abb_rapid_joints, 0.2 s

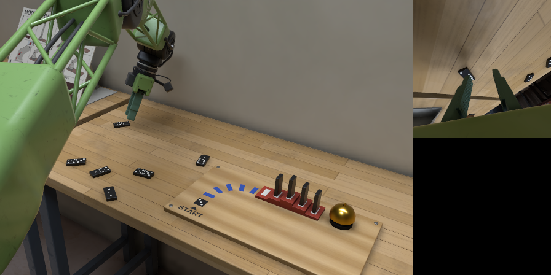R joints 1 70 50 19 76 -116, 1083 53 44, -26 32 -91, -93 -33 15, 42. Torso joints 687. Base. Camera -51 -256 579, 89 6 -46, 8 -100 2
MoveAbsJ [1.3,70.2,50.3,19.0,76.4,-116.3], vmax, fine, tool0;
g_MoveTo 42.4;
Set_torso [687.0];
Set_base [0.0,0.0,0.0];

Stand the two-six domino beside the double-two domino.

MoveAbsJ [1.1,71.7,47.5,25.0,76.0,-122.8], vmax, fine, tool0;
Set_base [0.0,-0.1,0.0];
